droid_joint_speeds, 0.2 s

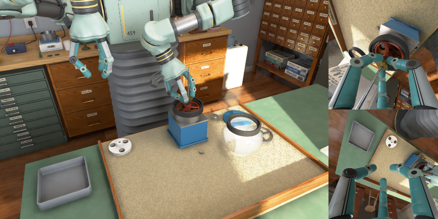R joints 111 41 -90 95 -119 128 98, 498 -224 1137, 0 0 -100, -5 100 0, 36, tips 0 -26 147, 22 13 147, -22 13 147. L joints 100 8 -106 111 -140 121 -67, 454 61 965, 29 37 -88, -54 -70 -47, 22, tips 0 17 145, 17 1 143, -17 -14 146. Torso joints 380. Base. Camera 1120 -246 1393, -80 26 -55, 33 94 -3

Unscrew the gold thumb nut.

[0.00, 0.00, 0.00, 0.01, 0.00, 0.00, 0.01, 0.75, 0.000, 0.000, 0.000, 0.000, 0.000, 0.000, 0.000, 0.000, 0.000, -0.05, -0.09, 0.05, -0.36, 0.14, 0.22, 0.33, 0.96, 0.000, 0.000, 0.000, 0.002, -0.012, 0.005, 0.000, 0.000, 0.000, 0.000, 0.000, 0.000, 0.00]
